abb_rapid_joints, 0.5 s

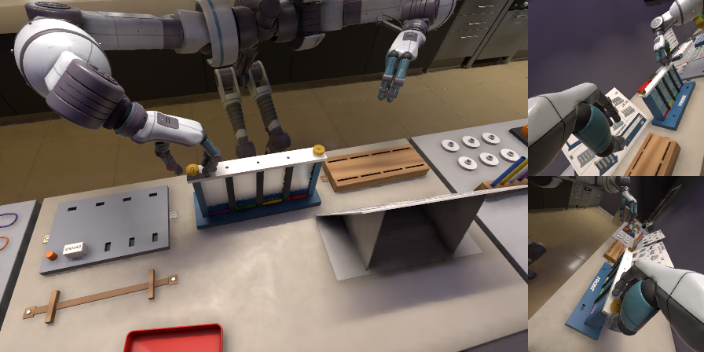R joints -7 113 51 87 141 -79 -66, 695 -439 198, 2 3 -100, 19 98 3, 42, tips 21 27 153, 30 89 155, 5 89 154. L joints 145 67 -89 125 87 -39 21, 681 124 244, 32 -32 -89, -62 64 -45, 31, tips 21 -32 153, 30 -83 155, 6 -84 155. Torso joints 285. Camera 1136 -459 669, -57 27 -78, 41 91 2
T_ROB_R: MoveAbsJ [-7.4,112.8,50.9,87.4,140.8,-78.5,-66.1], vmax, fine, tool0;
T_ROB_R: g_MoveTo 41.9;
T_ROB_R: Set_thumb [21.1,27.1,153.0];
T_ROB_R: Set_index [30.1,89.2,154.8];
T_ROB_R: Set_middle [5.4,89.4,154.2];
T_ROB_L: MoveAbsJ [145.2,67.1,-89.2,124.7,87.5,-39.2,21.0], vmax, fine, tool0;
T_ROB_L: g_MoveTo 31.0;
T_ROB_L: Set_thumb [21.2,-32.0,153.1];
T_ROB_L: Set_index [30.1,-83.2,154.5];
T_ROB_L: Set_middle [5.9,-83.7,154.7];
Set_torso [284.9];

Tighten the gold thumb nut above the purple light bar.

T_ROB_R: MoveAbsJ [-17.9,124.8,56.0,73.3,146.2,-107.1,-107.7], vmax, fine, tool0;
T_ROB_R: g_MoveTo 42.0;
T_ROB_R: Set_thumb [21.5,26.5,153.1];
T_ROB_R: Set_middle [5.4,89.2,154.1];
T_ROB_L: MoveAbsJ [145.2,67.1,-89.2,124.8,87.5,-39.1,21.0], vmax, fine, tool0;
T_ROB_L: Set_thumb [21.4,-31.9,153.2];
T_ROB_L: Set_index [30.1,-83.3,154.5];
T_ROB_L: Set_middle [5.9,-83.5,154.7];
